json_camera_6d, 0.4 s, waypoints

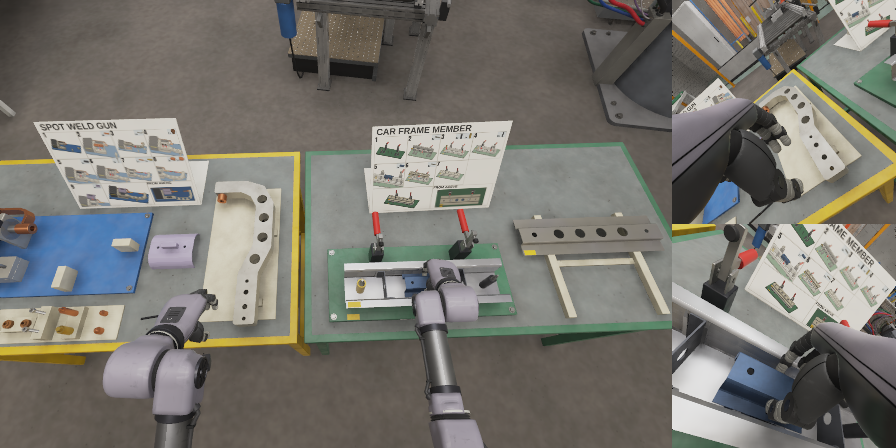R 260 163 906, 0 44 90, 12 -89 44, 21, tips 15 20 124, 22 68 126, 5 45 63, -12 43 56, -28 41 51. L -281 211 702, 0 44 90, 0 90 -44, 44, tips 15 -17 124, 23 -76 125, 5 -76 125, -11 -40 66, -27 -37 59. Base. Head 0 64. Camera 985, 0 -44 -90
{"right": {"position": [0.260, 0.163, 0.906], "rotation": [-0.993, -0.104, 0.050, 0.115, -0.891, 0.440], "gripper": 0.021, "thumb": [0.015, 0.020, 0.124], "index": [0.022, 0.068, 0.126], "middle": [0.005, 0.045, 0.063], "ring": [-0.012, 0.043, 0.056], "little": [-0.028, 0.041, 0.051]}, "left": {"position": [-0.281, 0.211, 0.702], "rotation": [1.000, 0.000, -0.004, -0.002, 0.899, -0.437], "gripper": 0.044, "thumb": [0.015, -0.017, 0.124], "index": [0.023, -0.076, 0.125], "middle": [0.005, -0.076, 0.125], "ring": [-0.011, -0.040, 0.066], "little": [-0.027, -0.037, 0.059]}, "base": [0.000, 0.000, 0.000], "head": [-0.001, 1.116]}

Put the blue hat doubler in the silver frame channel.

{"right": {"position": [0.260, 0.167, 0.913], "rotation": [-0.993, -0.104, 0.050, 0.116, -0.891, 0.439], "gripper": 0.006, "thumb": [0.017, 0.032, 0.122], "index": [0.021, 0.058, 0.123], "middle": [0.005, 0.045, 0.063], "ring": [-0.012, 0.043, 0.056], "little": [-0.028, 0.041, 0.050]}, "left": {"position": [-0.281, 0.211, 0.702], "rotation": [1.000, 0.000, -0.005, -0.002, 0.899, -0.437], "gripper": 0.044, "thumb": [0.015, -0.017, 0.125], "index": [0.023, -0.076, 0.125], "middle": [0.005, -0.076, 0.125], "ring": [-0.011, -0.040, 0.066], "little": [-0.027, -0.038, 0.059]}, "base": [0.000, 0.000, 0.000], "head": [0.002, 1.116]}
